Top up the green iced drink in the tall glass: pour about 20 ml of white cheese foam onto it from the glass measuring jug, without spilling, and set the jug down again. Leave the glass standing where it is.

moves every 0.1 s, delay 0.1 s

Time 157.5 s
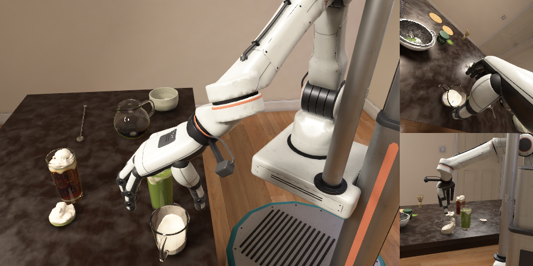C533 R484625376501599512400500505125t521493677i530639678m506639678r482640673l460640650e578530449

R501480501
R501488501
hold
R500499501
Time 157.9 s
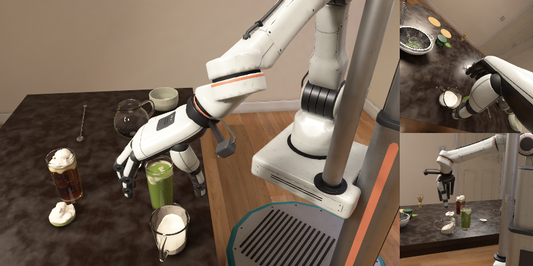C533 R485617375501599513400500505125t521493677i530639678m506639678r482640673l460640650e579529450

hold
hold
hold
hold
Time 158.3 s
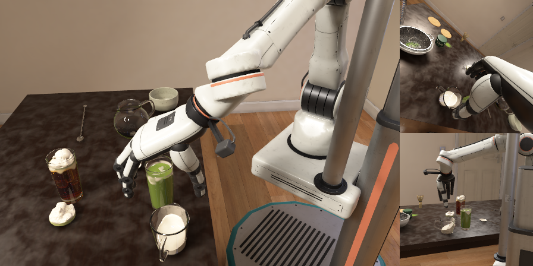C533 R485617376501599513400500505125t521493677i530639678m506639678r482640673l460640650e579529450

hold
hold
hold
hold
